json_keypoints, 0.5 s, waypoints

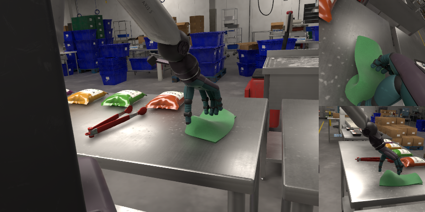R 315 -424 54, 0 0 -100, 43 -90 0, 82, tips 15 -2 125, 21 95 125, 4 96 125, -13 96 122, -27 96 106. Camera -332 -66 297, 90 -33 -27, -36 -93 -7
{"arm": {"points": [315.5, -424.3, 173.7, 293.6, -377.8, 53.8, 337.1, -470.1, 53.5], "thumb": [15.4, -1.5, 124.7], "index": [20.9, 95.4, 125.4], "middle": [3.6, 95.6, 125.4], "ring": [-12.7, 96.0, 121.5], "little": [-27.3, 96.2, 106.5]}}

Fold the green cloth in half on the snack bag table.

{"arm": {"points": [315.2, -424.1, 155.9, 293.3, -377.9, 36.0, 336.7, -470.0, 35.8], "thumb": [15.5, -1.4, 124.8], "index": [20.9, 95.0, 125.2], "middle": [3.7, 95.8, 125.4], "ring": [-12.6, 96.0, 121.2], "little": [-27.2, 96.1, 106.3]}}
